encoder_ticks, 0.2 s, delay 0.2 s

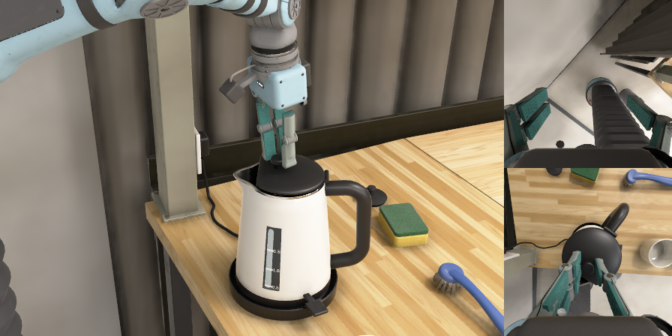R joints -27 120 87 118 -58 35, 376 -513 1165, 11 -5 -99, -59 -81 -3, 23. L joints 101 0 13 0 -114 0, 551 212 1298, 0 0 -100, 0 -100 0, 120. Torso joints 502. Camera -446 -845 1654, 78 36 -51, 42 -91 0
1735,3410,3040,3390,1393,2446,23,3201,2048,2198,2048,745,2048,120,502

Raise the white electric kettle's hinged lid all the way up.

1808,3338,2969,3446,1343,2357,21,3206,2048,2187,2048,752,2048,120,502
